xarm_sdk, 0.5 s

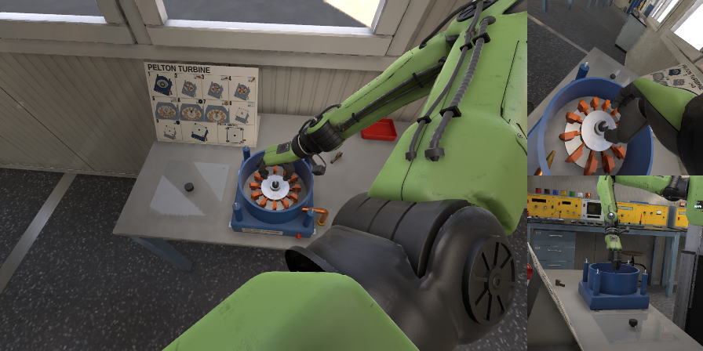R 374 -292 162, 0 0 -100, 77 64 1, 44, tips 15 17 124, 23 76 125, 6 76 125, -10 40 66. Base. Head -37 57. Camera 105 -42 734, 43 -33 -84, -61 -80 0
arm.set_servo_cartesian([374.1, -292.1, 161.8, 179.7, 0.0, 129.9])
arm.set_gripper_position(391)
arm.move_thumb(14.6, 17.0, 124.4)
arm.move_index(23.2, 76.3, 125.0)
arm.move_middle(6.0, 76.0, 124.9)
arm.move_ring(-10.0, 40.4, 66.0)
base.move(0.0, 0.0, 0.0)
head.move(-37.3, 57.3)

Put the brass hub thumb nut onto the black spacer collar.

arm.set_servo_cartesian([372.1, -293.9, 191.2, 179.7, -0.1, 129.9])
arm.set_gripper_position(394)
arm.move_thumb(14.7, 17.1, 124.4)
arm.move_ring(-10.0, 40.9, 65.7)
base.move(0.1, 0.0, 0.0)
